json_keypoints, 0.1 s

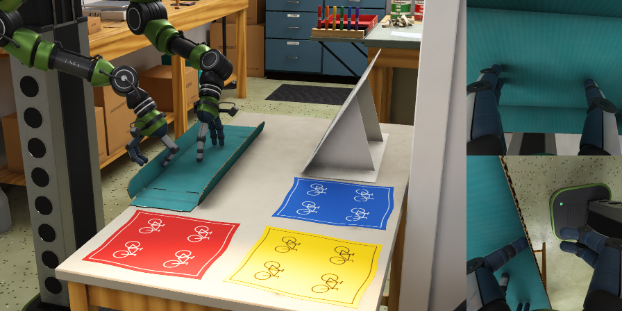R 286 -178 17, 0 0 -100, -100 4 0, 44, tips 0 -31 130, 12 30 131, -12 30 131. L 383 -15 21, 0 0 -100, 0 -100 0, 126, tips 0 75 146, 12 -74 147, -12 -74 147. Base. Camera 1026 -1644 621, -31 89 -34, 95 33 -1
{"right": {"points": [286.2, -178.1, 136.9, 317.7, -179.9, 16.8, 254.0, -177.1, 16.9], "thumb": [0.0, -31.1, 129.7], "index": [11.5, 29.8, 131.0], "middle": [-11.5, 29.9, 130.6]}, "left": {"points": [383.3, -14.6, 141.4, 383.1, -87.7, 21.4, 382.4, 58.4, 21.4], "thumb": [0.0, 74.7, 145.6], "index": [11.5, -73.8, 147.1], "middle": [-11.5, -73.7, 147.0]}, "base": [0.0, 0.0, 0.000]}

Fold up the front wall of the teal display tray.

{"right": {"points": [278.7, -178.8, 136.4, 310.1, -180.6, 16.4, 246.8, -177.8, 16.5], "thumb": [0.0, -31.2, 129.9], "index": [11.5, 30.0, 131.0], "middle": [-11.5, 29.3, 130.8]}, "left": {"points": [383.1, -14.6, 141.2, 382.9, -87.7, 21.3, 382.3, 58.4, 21.2], "thumb": [0.0, 74.8, 145.6], "index": [11.5, -72.9, 146.6], "middle": [-11.5, -73.8, 147.1]}}
